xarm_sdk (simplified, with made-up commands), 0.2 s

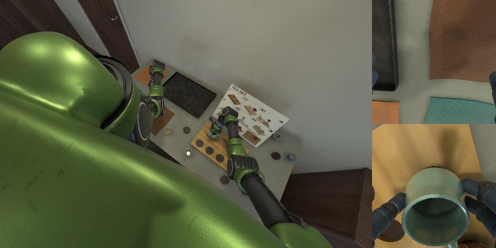R 473 80 68, 0 0 -100, 95 -32 0, 60, tips 0 -38 145, 12 38 146, -12 39 146. L 443 595 141, 0 0 -100, -100 0 0, 126, tips 0 75 145, 12 -74 147, -12 -74 147. Base. Head 37 65. Camera 83 40 967, 33 25 -91, 61 -80 0
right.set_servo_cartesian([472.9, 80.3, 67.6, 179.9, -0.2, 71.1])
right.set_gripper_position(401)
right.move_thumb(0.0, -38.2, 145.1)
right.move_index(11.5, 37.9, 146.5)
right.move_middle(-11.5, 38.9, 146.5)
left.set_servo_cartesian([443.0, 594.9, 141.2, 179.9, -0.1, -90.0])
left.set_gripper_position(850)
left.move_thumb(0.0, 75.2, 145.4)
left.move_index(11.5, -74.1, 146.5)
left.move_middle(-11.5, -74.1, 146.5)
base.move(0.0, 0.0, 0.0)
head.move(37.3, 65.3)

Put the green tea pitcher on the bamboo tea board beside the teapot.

right.set_servo_cartesian([473.2, 80.7, 64.6, 179.9, -0.3, 71.1])
right.set_gripper_position(303)
right.move_thumb(0.0, -24.0, 142.5)
right.move_index(11.5, 27.3, 144.8)
right.move_middle(-11.5, 27.2, 144.7)
left.set_servo_cartesian([443.1, 594.9, 141.2, 179.9, -0.1, -90.0])
base.move(0.0, 0.1, 0.0)
